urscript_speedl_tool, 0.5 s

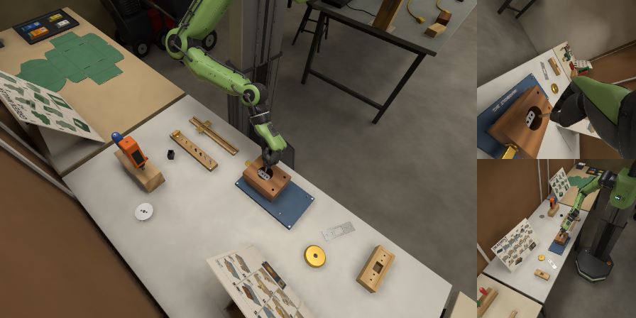R 98 665 411, -21 89 -41, 78 -10 -62, 0, tips 16 40 124, 17 52 125, 6 44 66, -10 42 59. Base. Camera 806, 0 84 54, 100 -1 0

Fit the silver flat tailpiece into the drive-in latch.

speedl(in_tool([0.015, -0.003, 0.030, 0.00, 0.00, 0.00]), a=5)
rq_move(255)
set_thumb([0.000, 0.000, 0.000])
set_index([0.000, 0.000, 0.000])
set_middle([0.000, 0.000, 0.000])
set_ring([0.000, 0.000, 0.000])
set_base([0.000, 0.000, 0.000])
